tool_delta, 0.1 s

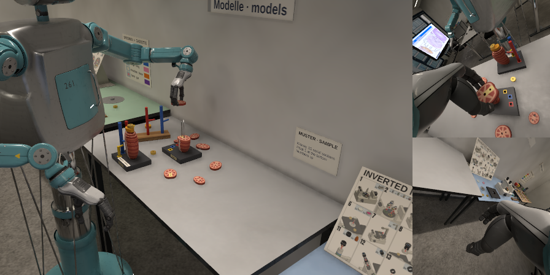R -301 599 777, 1 100 0, 97 -1 -25, 65, tips 15 7 125, 21 87 126, 4 87 125. L -128 508 1549, 0 100 0, 37 0 93, 48, tips 15 -14 124, 21 -77 125, 4 -76 125. Base. Camera 750, 0 41 91, 100 0 0

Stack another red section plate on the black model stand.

R500500500500500500499t500501500i500499500m500500500 L486482500500500516485t501486498i500509499m500504499
